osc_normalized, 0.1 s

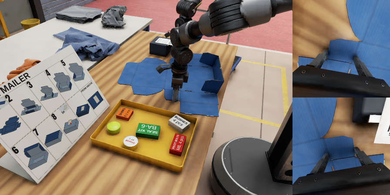R 584 -188 15, 5 6 -100, 5 -100 -5, 81. L 569 155 15, 6 -5 -100, 5 -100 5, 82. Base. Camera 526 1025 635, 16 -78 -60, -98 -20 0

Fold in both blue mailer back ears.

[-0.003, -0.004, 0.039, 0.088, -0.008, -0.002, -0.45, -0.002, 0.003, 0.039, -0.087, -0.014, 0.001, -0.45, 0.000, 0.000, 0.000]
